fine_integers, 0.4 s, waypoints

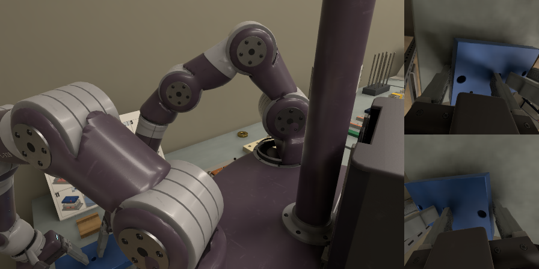R 410 84 44, 15 38 -91, -34 -85 -41, 73. L 454 195 43, -15 -37 -92, -34 -85 40, 73. Base. Camera -114 357 644, 54 -72 -44, -81 -58 -5
40966,8363,4408,-26803,5145,-1047,7326,45386,19482,4265,26839,-5142,-1164,7333,0,0,0

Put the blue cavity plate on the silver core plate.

41207,8868,5106,-26598,5081,-1136,7154,44988,19084,4758,26651,-5111,-1254,7159,0,22,1
